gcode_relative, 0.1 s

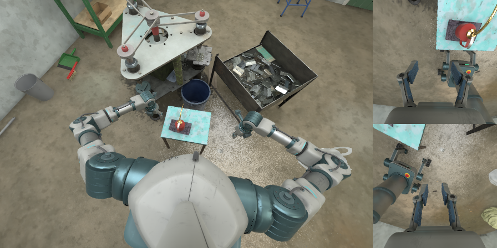R 360 -227 859, -1 0 -100, 49 -87 0, 32. L 418 301 775, 0 0 -100, 1 -100 0, 75. Base. Head 11 69. Camera 46 11 1715, 35 7 -93, 20 -98 0

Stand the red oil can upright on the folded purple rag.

M2
